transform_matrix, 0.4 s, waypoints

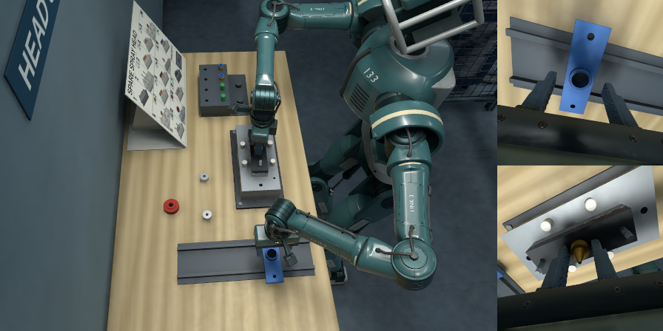R 386 85 119, 0 0 -100, -9 -100 0, 33. L 341 396 64, 0 0 -100, 99 12 0, 66. Base. Camera 452 875 1179, -3 -56 -83, -100 -2 5
right matrix: 0.996 -0.086 0.002 0.386 -0.086 -0.996 -0.001 0.085 0.002 0.001 -1.000 0.119; gripper: 0.033
left matrix: -0.120 0.993 -0.002 0.341 0.993 0.120 0.000 0.396 0.000 -0.002 -1.000 0.064; gripper: 0.066
base: 0.000 0.000 0.000

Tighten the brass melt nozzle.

right matrix: 0.839 0.545 0.001 0.386 0.545 -0.839 0.000 0.085 0.001 0.000 -1.000 0.119; gripper: 0.000
left matrix: -0.111 0.994 0.001 0.341 0.994 0.111 0.001 0.396 0.001 0.001 -1.000 0.064
